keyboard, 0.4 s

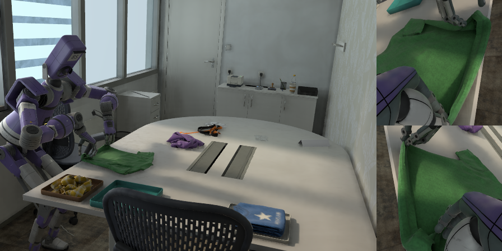R -537 734 2021, -19 98 -9, 87 21 45, 43, tips 15 17 125, 21 76 125, 4 75 125, -13 76 122. L -463 735 2248, -10 98 19, -45 -21 87, 0, tips 17 -41 126, 19 -53 126, 5 -49 127, -12 -47 122. Base. Camera 782, 1 26 97, 100 -6 0

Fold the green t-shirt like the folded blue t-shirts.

R> a6 r17 s12 k1 j1 x1
